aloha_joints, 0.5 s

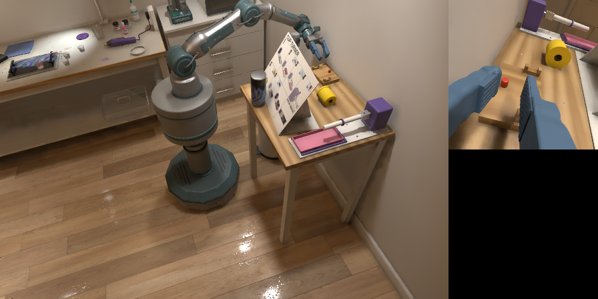R joints -7 66 55 -69 87 -58, 752 -146 926, -2 -94 -34, -100 2 0, 28. Torso joints 113. Base. Camera -129 -1328 1843, 15 64 -75, 94 -34 -10
[-0.120, 1.149, 0.954, -1.203, 1.512, -1.020, 0.31, 0.113, 0.000, 0.000, 0.000]

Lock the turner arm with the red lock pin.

[-0.048, 1.261, 0.836, -1.288, 1.519, -1.038, 0.31, 0.113, 0.000, 0.000, 0.000]
